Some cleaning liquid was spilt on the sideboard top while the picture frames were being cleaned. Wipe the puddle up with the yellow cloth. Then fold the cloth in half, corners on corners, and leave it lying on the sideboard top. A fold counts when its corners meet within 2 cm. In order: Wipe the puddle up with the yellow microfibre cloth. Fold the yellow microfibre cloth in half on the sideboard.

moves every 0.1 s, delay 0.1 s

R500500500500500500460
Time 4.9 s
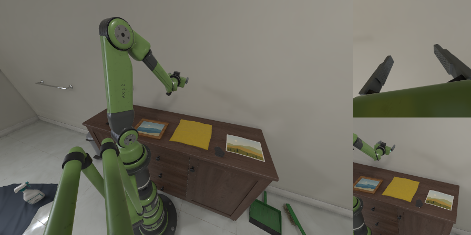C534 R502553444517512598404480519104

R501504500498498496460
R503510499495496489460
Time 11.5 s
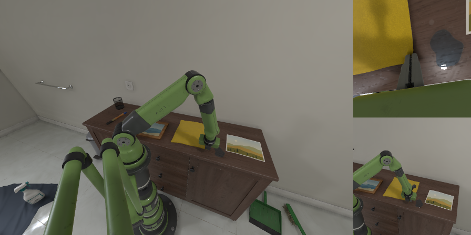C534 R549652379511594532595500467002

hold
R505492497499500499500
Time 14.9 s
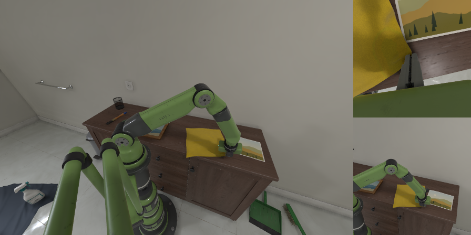C534 R577651364522594525594487468002

R501500495
R499501508
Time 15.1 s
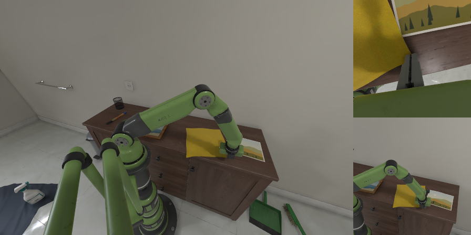C534 R578651362522594526594487468002

R499501517
R498500518
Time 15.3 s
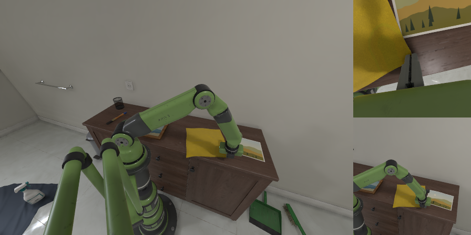C534 R578651363522594525594487468002

R499500511
R500500498
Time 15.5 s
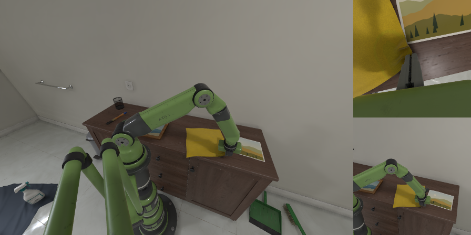C534 R577651367522594525594487468002

R502500487
R502500482
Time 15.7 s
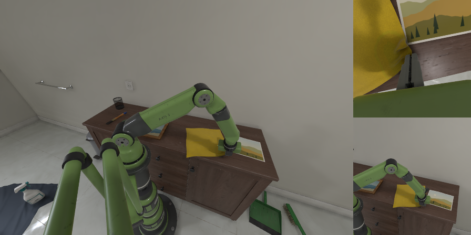C534 R577651367522594525594487468002

R502500485
R500500496
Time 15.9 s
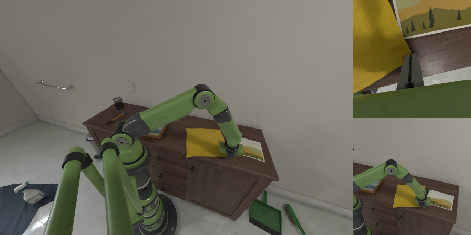C534 R578651363522594525594487468002

R499500507
R499500516
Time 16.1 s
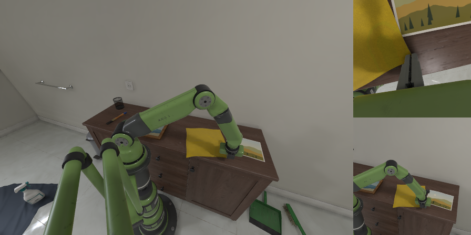C534 R578651362522594525594487468002

R499500518
R499500510
